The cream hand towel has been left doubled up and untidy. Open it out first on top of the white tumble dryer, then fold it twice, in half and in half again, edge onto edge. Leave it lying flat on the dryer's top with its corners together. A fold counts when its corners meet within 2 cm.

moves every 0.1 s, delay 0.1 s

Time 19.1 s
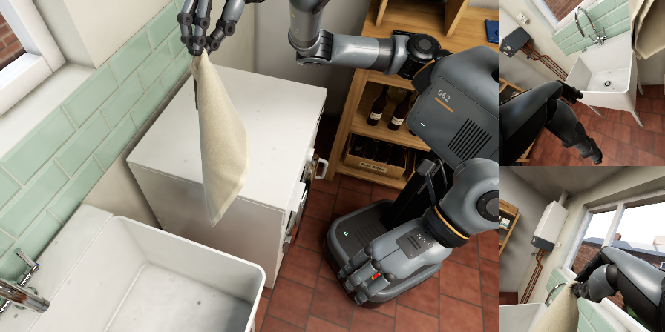C553 R479568359457568441434432469000t517536624i524552625m506549624r486542556e543624443 L554639295500600500591500542096t517513622i529394623m506393625r482393621e648638270

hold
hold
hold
R501508500500498499500
R502517500501496499500
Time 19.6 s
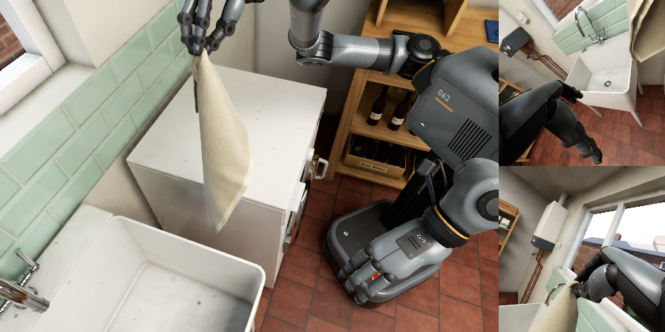C553 R479570358458569441434432468000t517536624i524552625m506549624r486542556e543625443 L555639295500600500591500542096t517513622i529394623m506393625r482393621e648638270

R502526500502493498500
R502533501502492497500e501517515
R503537503503491497500
R505536507503490497500
R508529518503493497500
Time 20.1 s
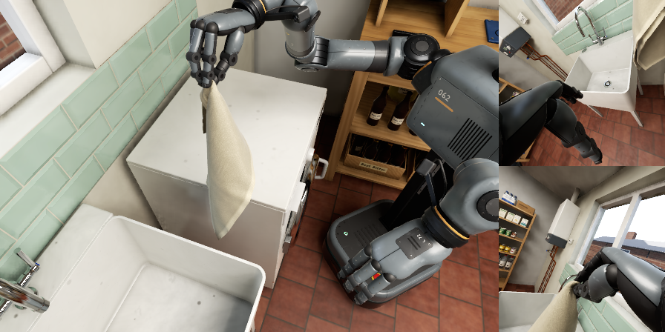C553 R481586359469573439436436457000t517536624i524552625m506549624r486542556e544633449 L554639295500600500591500542096t517513622i529394623m506393625r482393621e648637270

R511523531503497497500
R513513539502500497500
R514506544502502497500
R514503546503502498500
R513505546503502498500
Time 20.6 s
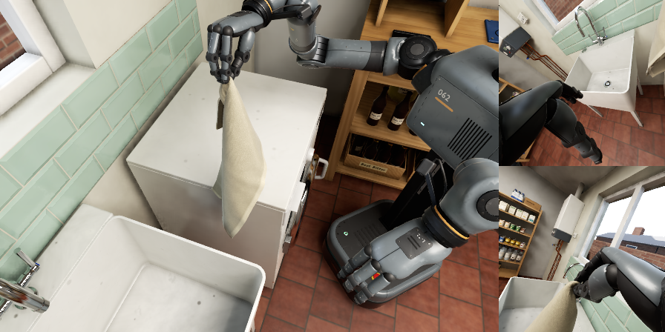C553 R488595380473577442434441453000t517536624i524552625m506549624r486542556e549642469 L554639296500600500591500541096t517513622i529394623m506393625r482393621e648637270

R512509544503504497500
R512513542503506496500
R512518541502508496500
R512523540502510496500
R512526538503512496500
